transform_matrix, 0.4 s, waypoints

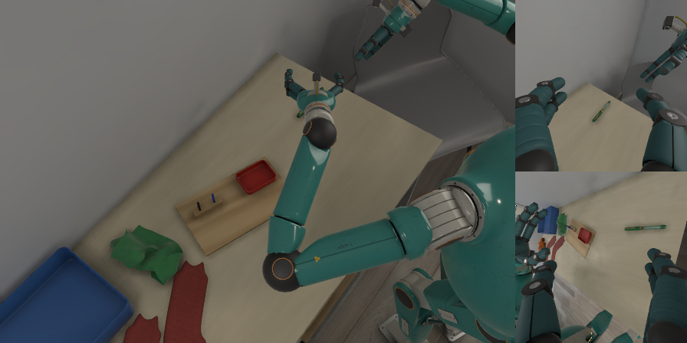R 562 35 1018, 8 74 -67, 46 -62 -63, 126, tips 0 -75 146, 12 74 147, -12 74 147. L 542 213 1051, 81 -51 -27, -54 -84 -2, 103, tips 0 61 146, 12 -59 147, -12 -59 147. Base. Camera -163 768 2010, 48 -25 -84, -52 -85 -4
right matrix: 0.881 0.465 0.084 0.562 0.258 -0.623 0.738 0.035 0.396 -0.629 -0.669 1.018; gripper: 0.126; thumb: 0.000 -0.075 0.146; index: 0.012 0.074 0.147; middle: -0.012 0.074 0.147
left matrix: 0.222 -0.537 0.814 0.542 -0.160 -0.844 -0.512 0.213 0.962 -0.016 -0.274 1.051; gripper: 0.103; thumb: 0.000 0.061 0.146; index: 0.012 -0.059 0.147; middle: -0.012 -0.059 0.147
base: 0.000 0.000 0.000

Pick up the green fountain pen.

right matrix: 0.882 0.465 0.084 0.562 0.258 -0.622 0.739 0.035 0.395 -0.630 -0.669 1.018
left matrix: 0.374 -0.636 0.675 0.584 -0.381 -0.769 -0.514 0.181 0.846 -0.065 -0.530 0.975; gripper: 0.077; thumb: 0.000 0.051 0.146; index: 0.012 -0.041 0.142; middle: -0.012 -0.041 0.142
